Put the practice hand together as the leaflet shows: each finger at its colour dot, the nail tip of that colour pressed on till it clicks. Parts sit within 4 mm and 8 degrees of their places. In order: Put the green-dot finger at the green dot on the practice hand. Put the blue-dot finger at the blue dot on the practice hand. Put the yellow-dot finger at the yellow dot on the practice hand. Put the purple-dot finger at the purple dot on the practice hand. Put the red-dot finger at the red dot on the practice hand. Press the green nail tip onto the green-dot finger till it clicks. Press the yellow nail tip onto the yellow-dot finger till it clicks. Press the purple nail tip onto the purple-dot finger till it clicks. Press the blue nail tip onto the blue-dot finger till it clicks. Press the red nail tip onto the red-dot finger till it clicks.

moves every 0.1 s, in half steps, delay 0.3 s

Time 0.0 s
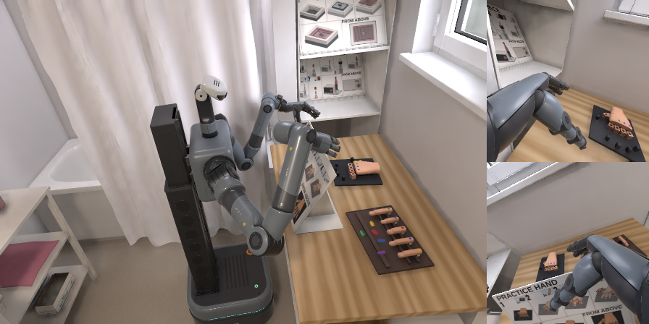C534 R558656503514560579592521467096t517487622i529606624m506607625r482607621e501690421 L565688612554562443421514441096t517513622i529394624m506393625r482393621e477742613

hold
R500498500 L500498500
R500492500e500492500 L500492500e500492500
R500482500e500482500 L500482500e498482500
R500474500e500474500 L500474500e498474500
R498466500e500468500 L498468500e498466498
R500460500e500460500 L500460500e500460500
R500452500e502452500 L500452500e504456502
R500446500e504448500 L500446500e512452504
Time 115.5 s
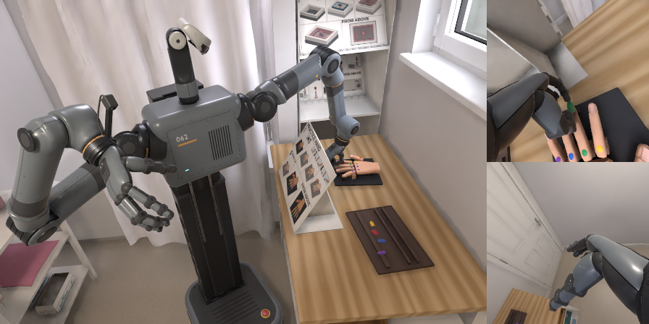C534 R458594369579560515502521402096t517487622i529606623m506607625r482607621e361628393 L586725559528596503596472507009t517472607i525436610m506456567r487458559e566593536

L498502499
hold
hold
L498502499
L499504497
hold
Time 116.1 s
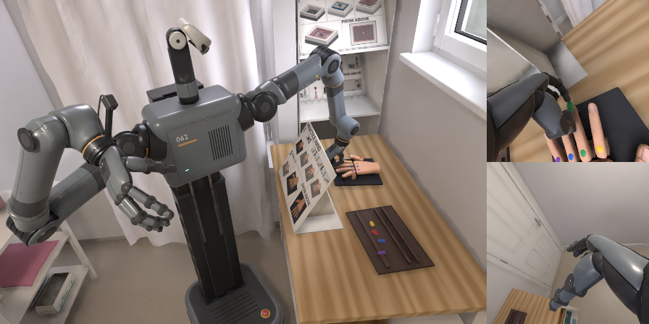C534 R458594369579560515502521402096t517487622i529606623m506607625r482607621e361628393 L586726558528596503596472507009t517472607i525436610m506456567r487458559e566594536

hold
Lt500498500i500502499
Lt500499500i500501500
Lt500501500i500499500
Lt500502500i500498500
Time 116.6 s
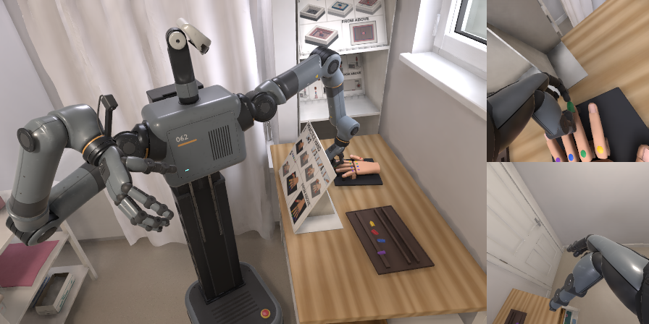C534 R458594369579560515502521402096t517487622i529606623m506607625r482607621e361628393 L586726558528596504596472507009t517472607i525437610m506456567r487458559e566594536

Lt500503499i500497500
L500500500t500503500i500496500
Lt500504500i500496500
Lt500501500i500497500m500500503r500501503
Lm500500505r500501505
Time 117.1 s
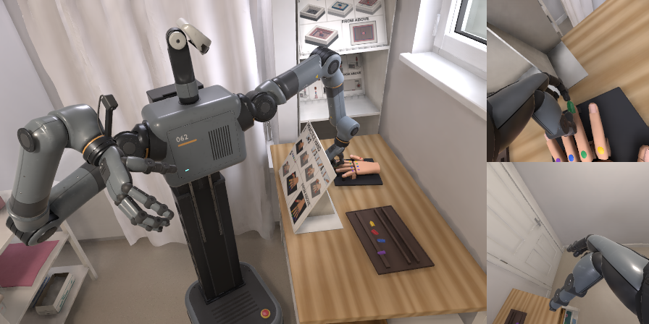C534 R458594369579560515502521402096t517487622i529606623m506607625r482607621e361628393 L586726558528596503596472507013t517475607i526434609m506456567r487458559e566594536

L500498500t500499500m500500506r500501505
L497494501m500500505r500501505
L495492503
L490494505
L485500506
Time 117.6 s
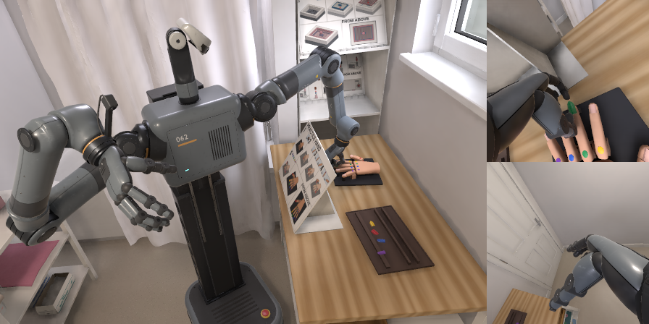C534 R458594369579560515502521402096t517487622i529606623m506607625r482607621e361628393 L585726558528596503596472507016t517476607i526431609m506456572r487459564e566594536

L487506506
L492510504
L497512501
L500510500
L501508498
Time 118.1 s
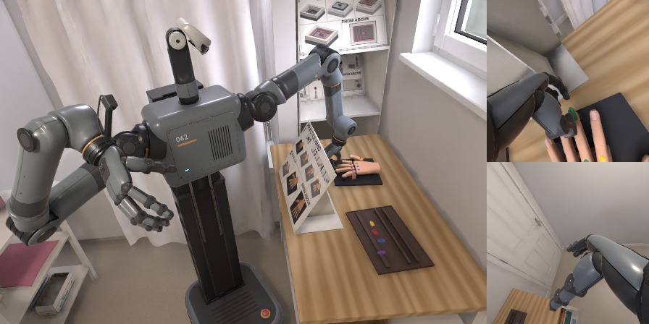C534 R458594369579560515502521402096t517487622i529606623m506607625r482607621e361628393 L583726559528596503596472507016t517476607i526431609m506456574r487460566e565593536

L501508498t500501501
L500508500t500501502
L498508499
hold
Lt500502503
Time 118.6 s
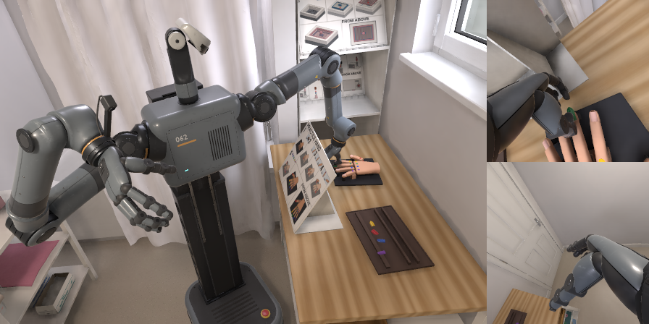C534 R458594369579559515502521402096t517487622i529606623m506607625r482607621e361628393 L583727559528596504596471507016t517476606i526431609m506456574r487460566e566594536

hold
L503508499
hold
Lt501502503
hold
L506502500
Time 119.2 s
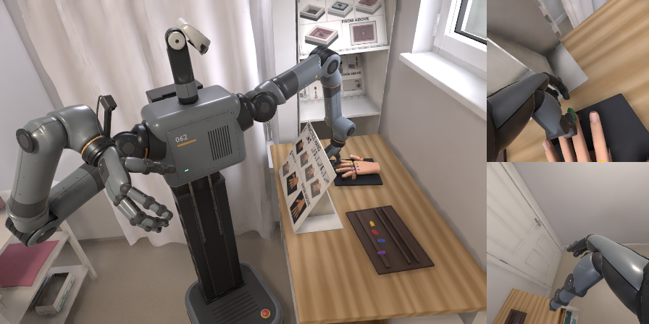C534 R458594369579559515502521402096t517487622i529606623m506607625r482607621e361628393 L582727559529596504595471507016t517476607i526431609m506456574r487460566e566594536

L511490497
L516488491
L515496480t499501500
L511504479t499499498
L504510489
L500510500
L500506506
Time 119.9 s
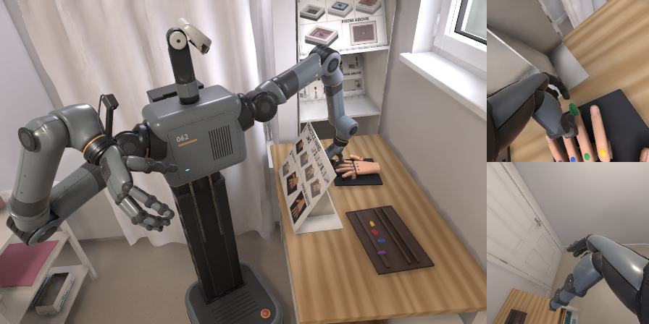C534 R459594369579560515502521402096t517487622i529606623m506607625r482607621e361628393 L585725557528596503596472507018t518478610i526431609m506456574r487460566e565593536

L502502507
L501500504
L499500502
hold
hold
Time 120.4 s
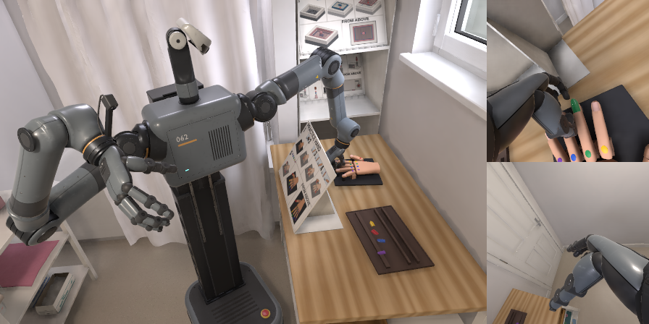C534 R458594369579560515502521402096t517487622i529606623m506607625r482607621e361628393 L586727557528596503596472507016t517477608i526431609m506456574r487460566e566595535

hold
L501472496500502500500t500501500i500499500
L503446484499508502500
L508448452501520504500
L512464420503534509500
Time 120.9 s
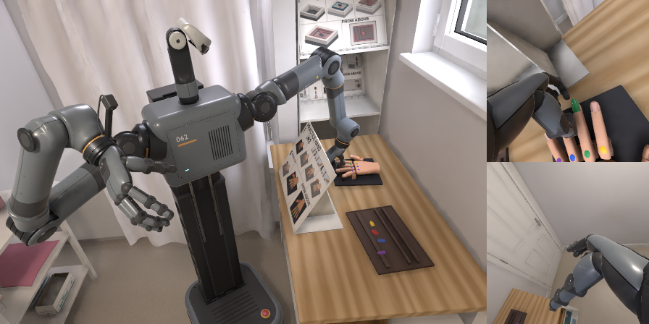C534 R458594369579560515502521402096t517487622i529606623m506607625r482607621e361628393 L586727557528596503596472507016t517477608i526431609m506456574r487460566e566595535

L518482403505540510500
L522496398505542510500
L520502395503542511500
L520500397505542510500
L519500394505542510500
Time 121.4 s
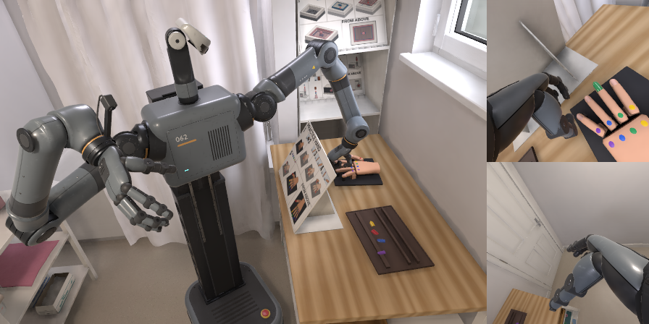C534 R458594369579559515502521402096t517487622i529606623m506607625r482607621e361628393 L588716539523597499596478481018t517477608i526430609m506456574r487460566e563586535

L519500394503542509500
L519500394503542509500
L519502394505542510500
L519504394505540510500
L518510396506540508500
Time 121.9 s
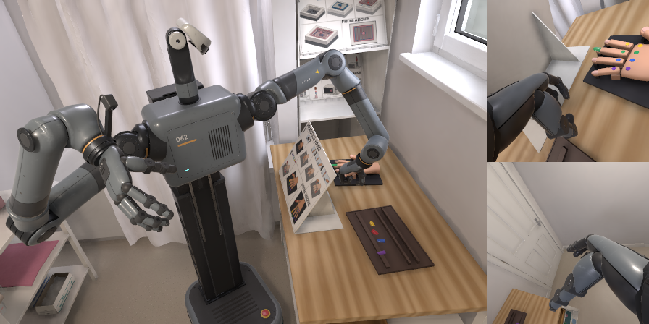C534 R458594369579560515502521402096t517487622i529606623m506607625r482607621e361628393 L593716510512599495581487443018t517477608i526430609m506456574r487460566e569595531

L516528402506540508500e525566430
L513544411504538506500
L511548430505530504500
L508544452504522501500
L504528476502512501500
